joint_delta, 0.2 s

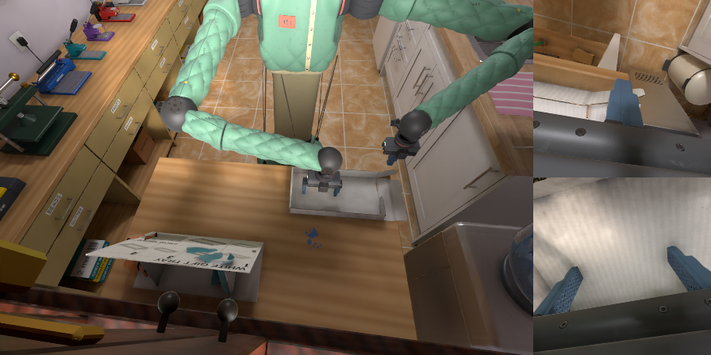R joints 76 16 -98 99 -106 80 -95, 672 131 14, 0 0 -100, 0 100 0, 110. L joints 72 77 -94 129 73 -76 53, 537 399 55, 0 0 -100, 0 100 0, 0. Torso joints 720. Base. Camera 1145 20 868, -52 -10 -85, -11 99 -5

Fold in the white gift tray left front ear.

R495499496496497497499501 L501499501499502499499500 T499 B500500500
